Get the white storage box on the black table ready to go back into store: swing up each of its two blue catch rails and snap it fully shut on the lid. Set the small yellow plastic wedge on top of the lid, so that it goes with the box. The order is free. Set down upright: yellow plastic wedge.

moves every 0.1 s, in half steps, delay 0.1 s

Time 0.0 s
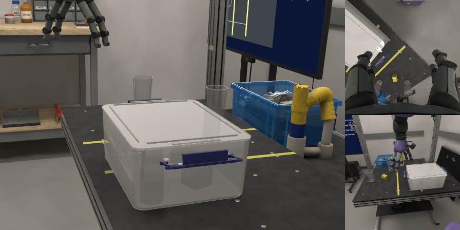C517 R446540521500600500410500543126t518426647i518574647m482574647r482426647e390456464

hold
R507502491502502500500t500506500i500494500m500494500r500506500
R519504479504506503500t500512500i500489500m500489500r500511500
R536510461507510507500t500511500i500489500m500489500r500511500
R553518443511516510500t500509499i500489499m500489499r500510499
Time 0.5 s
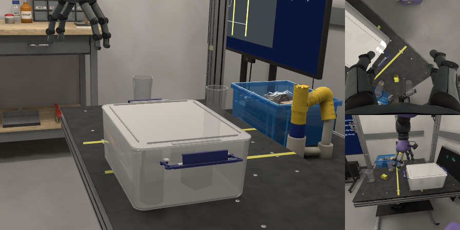C517 R450541517497600503412496547111t518437647i518564647m482564647r482436647e392456462

R563520430511518510500t500506500i500489500m500489500r500511500
R567520427512520512500t500505500i500496500m500496500r500504500
R569522427512520512500t500505500i500496500m500496500r500505500
R570522423513520510500t500499500i500493500m500493500r500507500
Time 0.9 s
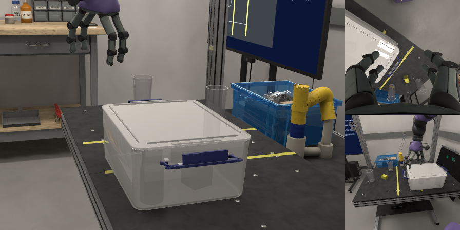C517 R467546499489598515422482560094t518445647i518555647m482555647r482445647e400458459

R570522423513520510500t500511501i500474499m500474499r500525499
R570522425512520512500t500501500i500499500m500499500r500501500
R570524425512520512500t500508500i500495500m500495500r500505500
R568524425513520510500t500497499i500513500m500513500r500488500
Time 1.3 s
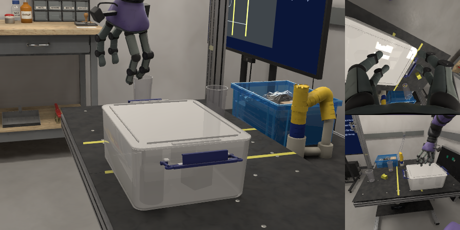C517 R482551482484595526435469569079t518450647i518545647m482545647r482455647e413464454

R570522425513520510500
R570522425514522512500
R568522425514522512500t500499500
R568522425513520510500
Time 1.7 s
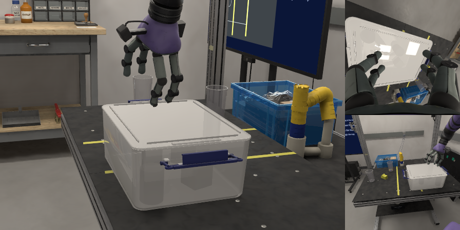C517 R497556466480590539450457575090t518447647i518553647m482553647r482448647e428474446

R568522425513520510500
R569524427513520510500
R567522429513520510500
R563520432513520510500
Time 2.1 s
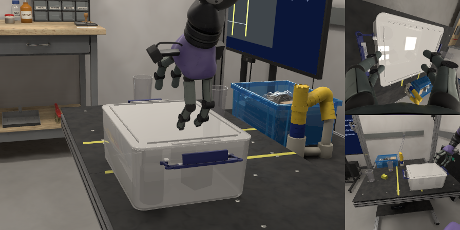C517 R511560452480585549463447576090t518447647i518553647m482553647r482448647e443490434

R549518443509516509500
R534514461507510505500
R519506481504506503500
R507502493
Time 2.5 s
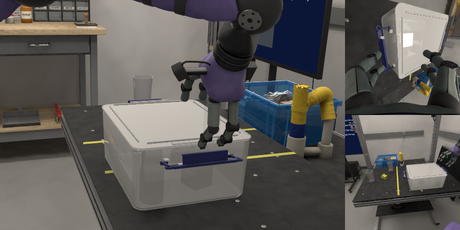C517 R519563443480581555473441576090t518447647i518553647m482553647r482448647e450505426

hold
hold
R500502500
R500518500
R500538500
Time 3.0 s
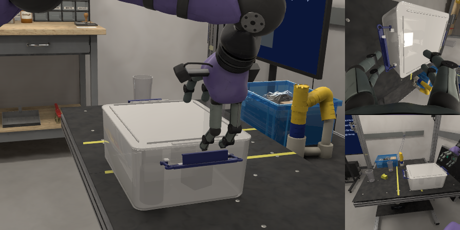C517 R519565443480581555473441576090t518447647i518553647m482553647r482448647e451506426

R498556500
R495568503
R494556513
R491532523
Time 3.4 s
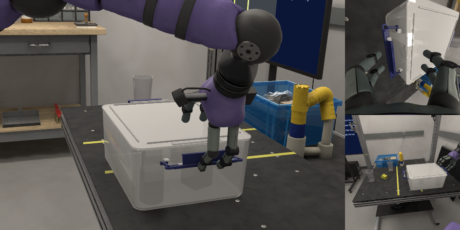C517 R518578444480581555473441576090t518447647i518553647m482553647r482448647e452508427

R488500525
R491478521
R494464515e491476517
R494460513
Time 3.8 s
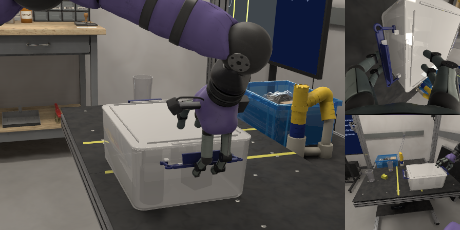C517 R516575448481581555473441576091t518446647i518553647m482553647r482448647e450503430

R494464515
R491472519
R493482521
R493490517
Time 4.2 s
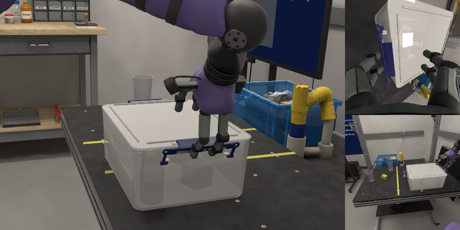C517 R515569452481581555473441576090t518447647i518553647m482553647r482447647e448498432

R497494510
hold
hold
hold
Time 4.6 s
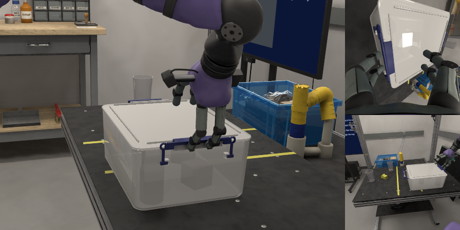C517 R514568454480581555473441576090t518447647i518553647m482553647r482447647e447497433

R501482496494500497500
R500466498487500494500
R491462521477500491500
R481468548469500489500
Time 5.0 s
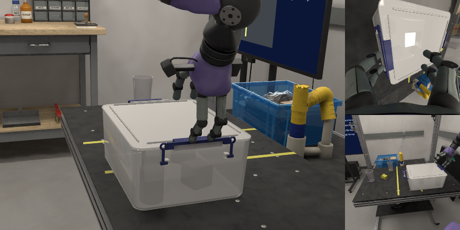C517 R514563455484587547471450582090t518447647i518553647m482553647r482447647e443491437

R473478573465500489500
R469490586465500489500
R468494594466500487500
R466494594464500487500
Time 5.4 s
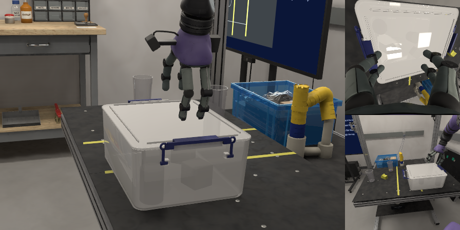C517 R508560473492597523468476591090t518447647i518553647m482553647r482447647e432479455

R466496594463500488500
R466496594465500489500
R466496594466500487500
R466496592466500487500
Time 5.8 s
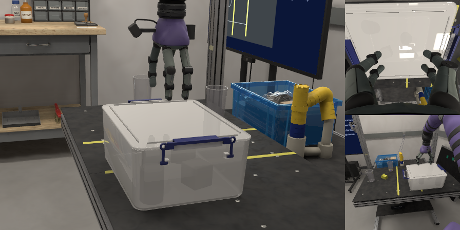C517 R500559493502600496467505594090t518447647i518553647m482553647r482447647e422476474

R468498592465500489500
R466498594465500489500e468534590
R466498594467500489500e468544590
R466502592468500487500e476556583
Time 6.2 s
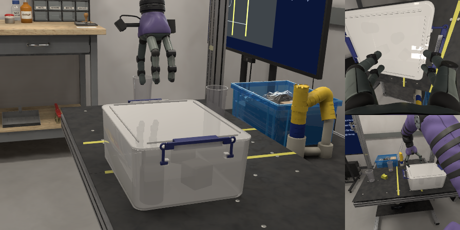C517 R493559516512594467469535589090t518447647i518553647m482553647r482447647e415483493

R470512582468500487500e482568578
R473518573469500489500
R482524550475500492500
R491522523483498493500
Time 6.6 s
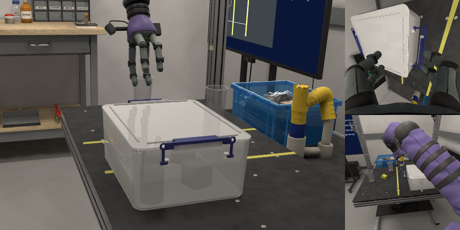C517 R488562528518584450472554580090t518447647i518553647m482553647r482447647e412498508

R497512508490498497500
hold
hold
hold
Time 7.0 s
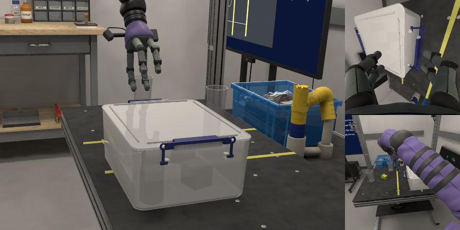C517 R488563529520582446473557577090t518447647i518553647m482553647r482447647e412501510

hold
hold
R503500494
hold
hold
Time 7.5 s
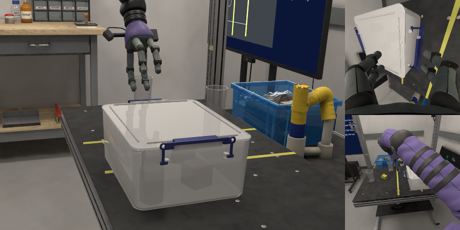C517 R488564529520582446473557577090t518447647i518553647m482553647r482447647e412501510

hold
R500518498
R503538496
R502558498
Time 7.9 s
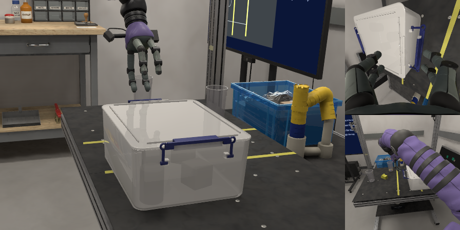C517 R488568528520582446473557577090t518447647i518553647m482553647r482447647e412502511

R505566497
R508554485
R510532473
R510502473
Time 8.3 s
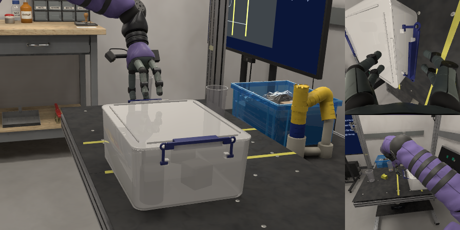C517 R490579526519582446473557577090t518447647i518553647m482553647r482447647e414505511

R507480479
R504466484
R504460486
R505464482
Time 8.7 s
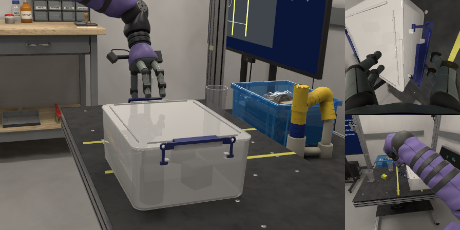C517 R491573521520582446473557577090t518447647i518553647m482553647r482447647e413500509

R507472481
R507482479
R507490481
R504496488
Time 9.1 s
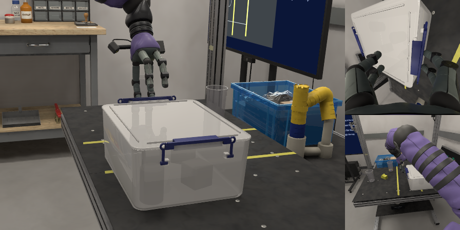C517 R493569518520582446473557577090t518447647i518553647m482553647r482447647e413497506

R499498494
R500500500
R502500500
hold
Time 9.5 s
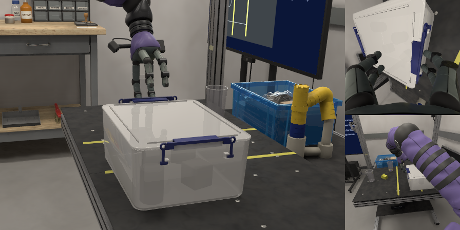C517 R493569517520582446473557577090t518447647i518553647m482553647r482447647e413497506

R500496500
R497484504504494501500
R497472510510488501500t500505500i500498500m500498500r500502500
R496466524514482502500t500511500i500492500m500492500r500508500
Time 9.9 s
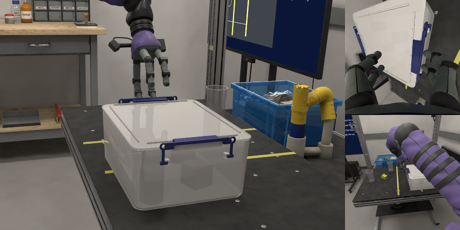C517 R493567517521583449470555578090t518447647i518553647m482553647r482447647e412493505

R498472542518474503500t500513500i500489500m500489500r500512500
R499488559520472503500t500509500i500489500m500489500r500512500
R504500569520472503500i500489500m500489500r500511500
R507506576520472503500t500502500i500495500m500495500r500505500
